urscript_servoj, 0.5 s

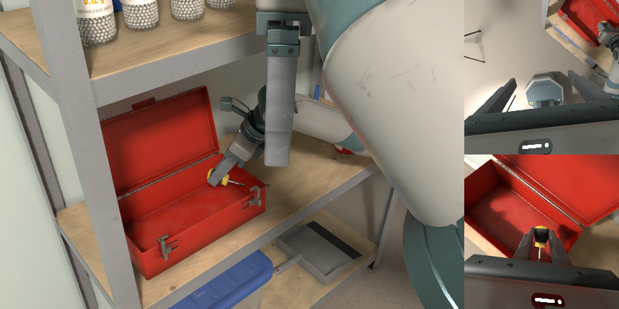R joints 34 34 -16 96 25 -90 -152, 732 -436 704, 52 -15 -84, -25 -97 2, 35. L joints 107 3 -69 71 100 -115 73, 601 -53 1091, 0 0 -100, 0 -100 0, 128. Torso joints 555. Camera 608 364 1336, 9 -81 -58, -100 -10 -1
servoj([0.5889, 0.5979, -0.2810, 1.6678, 0.4366, -1.5735, -2.6489]) # right
rq_move(186) # right
servoj([1.8595, 0.0466, -1.2063, 1.2372, 1.7371, -2.0129, 1.2807]) # left
rq_move(0) # left
set_torso([0.555])

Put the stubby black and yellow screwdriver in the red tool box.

servoj([0.6188, 0.5744, -0.3069, 1.5958, 0.4515, -1.5613, -2.6721]) # right
rq_move(206) # right
